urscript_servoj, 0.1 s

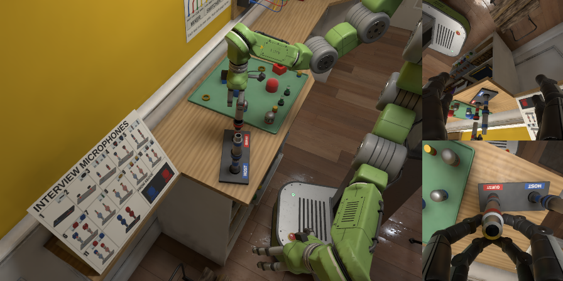R joints -27 15 28 73 110 159 42, 505 20 214, 0 -1 -100, -8 100 -1, 23, tips 19 -19 146, 18 20 146, -18 4 146, -18 -6 146. L joints 69 -7 58 50 134 162 -101, 304 503 181, 26 -43 -87, 85 52 0, 126, tips 18 74 147, 18 -74 147, -18 -74 147, -18 74 147. Torso joints 835. Base. Camera 435 830 946, 12 -64 -76, -98 -20 0
servoj([-0.4716, 0.2691, 0.4932, 1.2724, 1.9226, 2.7754, 0.7406]) # right
rq_move(209) # right
set_thumb([0.019, -0.019, 0.146]) # right
set_index([0.018, 0.020, 0.146]) # right
set_middle([-0.018, 0.004, 0.146]) # right
set_ring([-0.018, -0.006, 0.146]) # right
servoj([1.2084, -0.1249, 1.0162, 0.8734, 2.3417, 2.8300, -1.7651]) # left
rq_move(0) # left
set_thumb([0.018, 0.074, 0.147]) # left
set_index([0.018, -0.074, 0.147]) # left
set_middle([-0.018, -0.074, 0.147]) # left
set_ring([-0.018, 0.074, 0.147]) # left
set_torso([0.835])
set_base([0.000, 0.000, 0.0000])

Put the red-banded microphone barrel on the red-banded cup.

servoj([-0.4744, 0.2828, 0.4459, 1.2957, 1.9606, 2.7371, 0.7786]) # right
rq_move(238) # right
set_thumb([0.019, 0.002, 0.137]) # right
set_index([0.018, -0.011, 0.131]) # right
set_middle([-0.018, -0.027, 0.126]) # right
set_ring([-0.018, 0.025, 0.127]) # right
set_base([0.000, 0.000, 0.0001])
